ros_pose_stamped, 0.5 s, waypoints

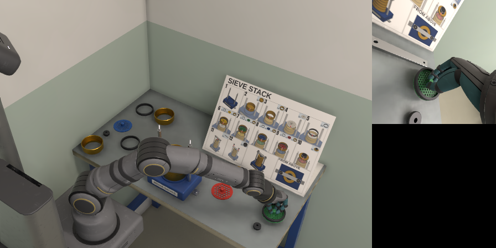R 429 -444 42, 0 0 -100, 82 -57 0, 6, tips 12 29 105, 17 48 105, 3 47 105. Base. Camera -506 -713 1207, 63 42 -65, 56 -83 1
pose: {position: {x: 0.4291, y: -0.4436, z: 0.0416}, orientation: {x: 0.886, y: 0.463, z: 0.001, w: 0.001}}
gripper: {position: 0.0059}
thumb: {thumb_x: 0.0123, thumb_y: 0.0289, thumb_z: 0.1047}
index: {index_x: 0.0174, index_y: 0.0478, index_z: 0.1054}
middle: {middle_x: 0.0034, middle_y: 0.0469, middle_z: 0.1052}
base: {forward: 0.0000, left: 0.0000, turn_left: 0.000}

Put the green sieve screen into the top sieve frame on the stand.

pose: {position: {x: 0.4365, y: -0.3411, z: 0.1158}, orientation: {x: 0.848, y: 0.529, z: 0.000, w: 0.001}}
gripper: {position: 0.0000}
thumb: {thumb_x: 0.0133, thumb_y: 0.0394, thumb_z: 0.1012}
index: {index_x: 0.0174, index_y: 0.0403, index_z: 0.1028}
middle: {middle_x: 0.0035, middle_y: 0.0434, middle_z: 0.1036}
base: {forward: 0.0003, left: 0.0002, turn_left: 0.000}
